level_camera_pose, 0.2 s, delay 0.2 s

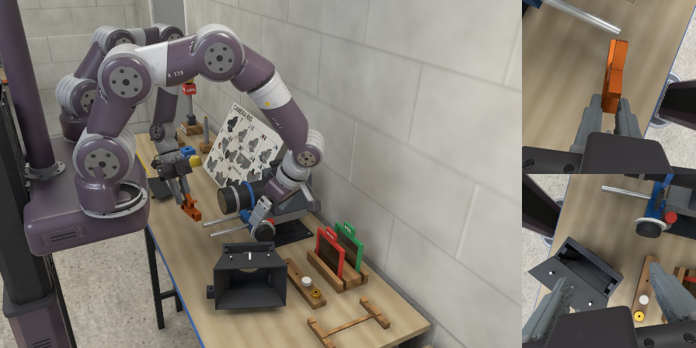R 23 572 885, -35 89 29, 63 0 78, 94. L -239 709 1168, 29 88 -39, -76 -4 -65, 19. Base. Camera 823, 0 47 88, 100 -1 0
R506643471465589529563500578094 L440677542529588461424496435019 B500500500

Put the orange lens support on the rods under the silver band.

R506643471465589528563500578094 L439676538524584452411500455008
